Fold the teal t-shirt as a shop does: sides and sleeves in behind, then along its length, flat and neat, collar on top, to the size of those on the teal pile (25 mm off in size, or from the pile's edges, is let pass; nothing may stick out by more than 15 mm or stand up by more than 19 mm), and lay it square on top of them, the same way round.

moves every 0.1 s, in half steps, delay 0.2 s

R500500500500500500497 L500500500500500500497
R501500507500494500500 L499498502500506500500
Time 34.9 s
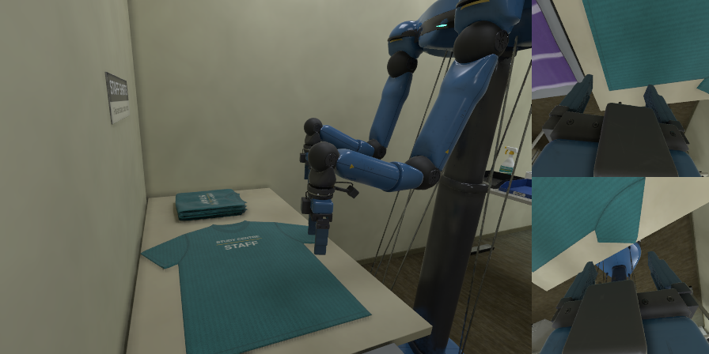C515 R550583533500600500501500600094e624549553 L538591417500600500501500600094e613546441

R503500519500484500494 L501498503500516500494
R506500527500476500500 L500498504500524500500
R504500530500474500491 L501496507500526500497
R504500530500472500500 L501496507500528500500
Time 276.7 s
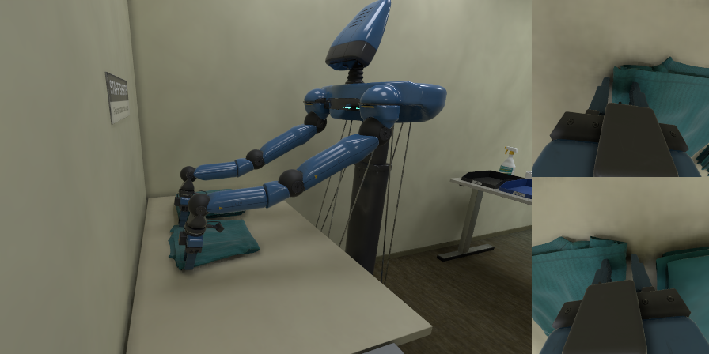C515 R410639538487597480466514593038e491568578 L438639462477597507467486593038e527568482

R499504502 L500508500
L500506500
hold
R500504500
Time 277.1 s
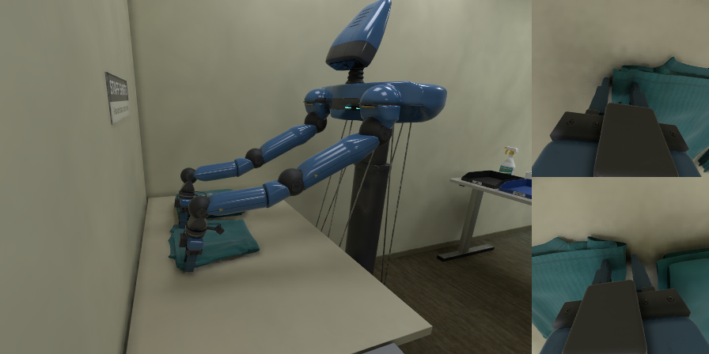C515 R410641538487597480466515593038e491567578 L438641462477597507467486593038e526567481

hold
R502504501500500500495 L502504501498500499495
hold
hold
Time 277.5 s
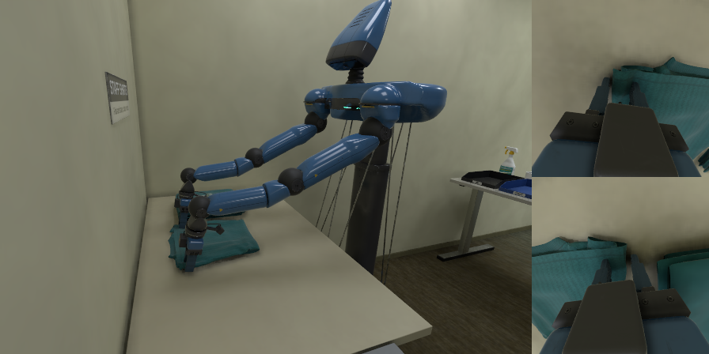C515 R410641538487597480466515593038e491567578 L438641462477597507467486593038e526567481

R499504502502500501506
R499504502502500501495 L500506500500500500495
R501504498
R503506499501500498491 L499506502499500497495
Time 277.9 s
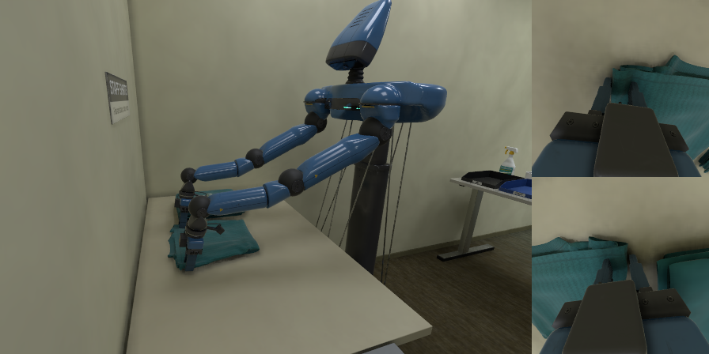C515 R410641538486597480466515593033e491568578 L438641462477597507467486593028e526568482

R502506496 L498506504
R502506496502500501494 L498508504500500500495
R502506496500500500500 L498506506
R502508496498500499495 L498506504502500501495
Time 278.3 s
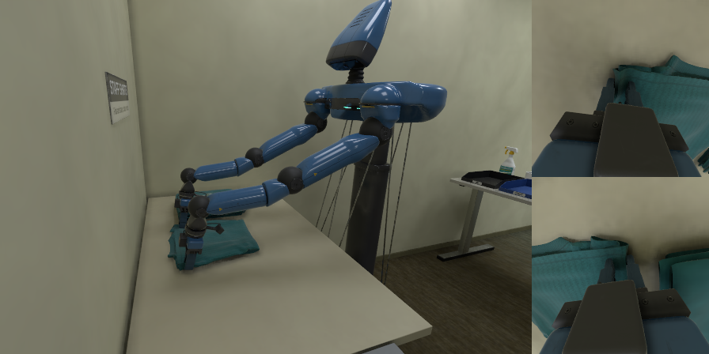C515 R411640537487597480466515593019e491566577 L438641463477597507467486593019e525566482

R502508494496500498500 L498508506504500500500
R503506497494500498496 L498508506506500501496
R503508497493500497500 L498508506507500503500
R502508494491500496497 L498506506507500503497
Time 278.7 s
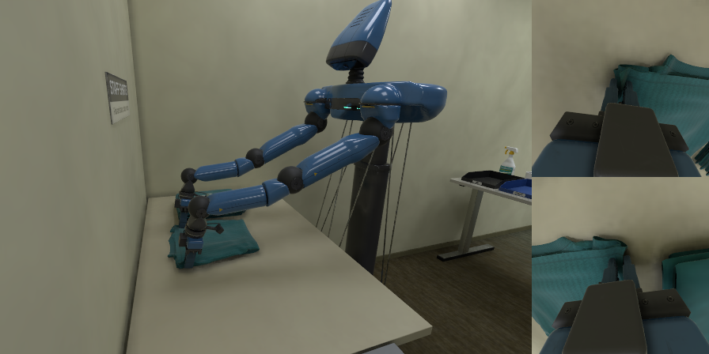C515 R411640536487596477466517593011e491567577 L437641464476597510467482593010e525566481

R502506494 L498508506510500502500
R502508494499500497495 L498508504510500502500
R502508494 L500508504506500502495
R502508494
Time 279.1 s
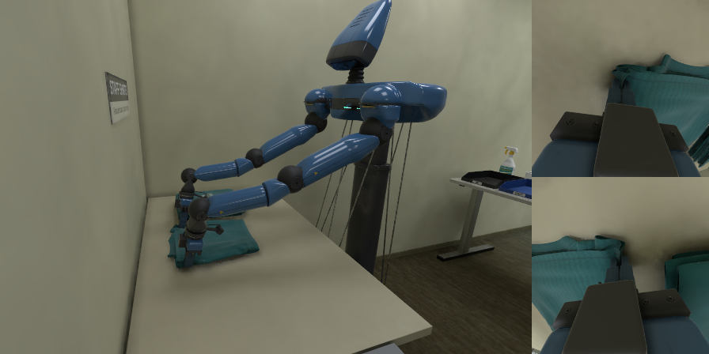C515 R411640535489595472467523592003e491567579 L437641465474595516467475591006e525565480

L500508504
R503508499
hold
hold
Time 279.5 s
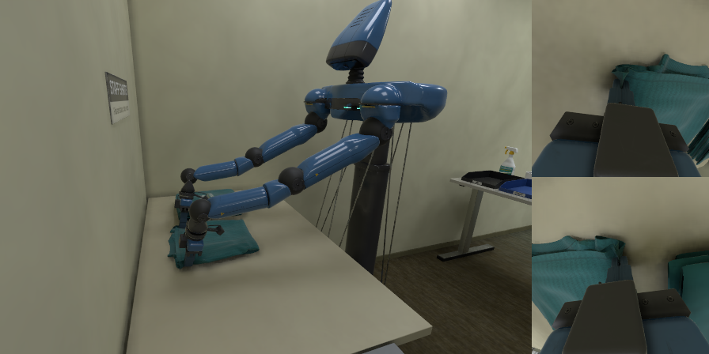C515 R412640534489595472467523591003e490566578 L437641465472594518468474591003e526566480

hold
R503498497500500500500 L501498503498500499500
R507488499497500501500 L504486506497500501500
R511480500497502503500 L505478509497500503500
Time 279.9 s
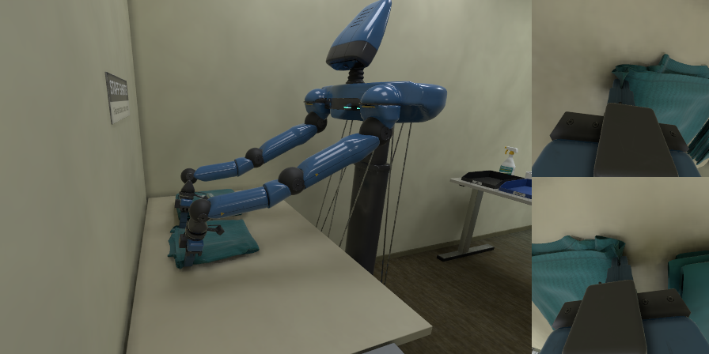C515 R412640534489595472467523591003e491567578 L437641465473595517467474591003e526566480

R513472501496502505500 L507472509496498505500
R514466502495502507500 L511466509498498506500
R516466503497502507500 L515464506498498506500
R519466506497502507500 L517464507497498507500
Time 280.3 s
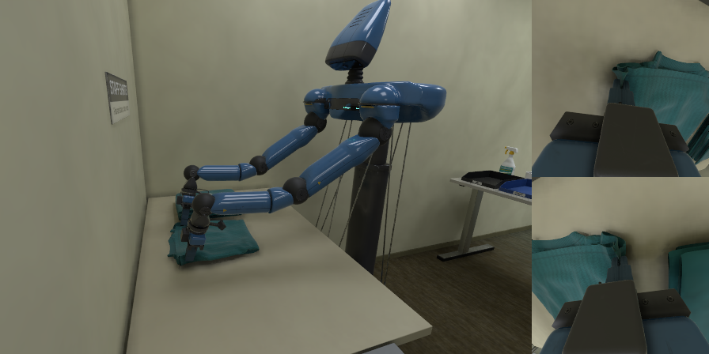C515 R414635534486594470467524591003e496576580 L438636467470594514467476591003e531575482

R521466507497502507500 L518464508496498509500
R523464508496502509500 L522464510496498509500
R523462508495502511500 L526464509497498512500
R526462509495502511500 L529462508497498512500
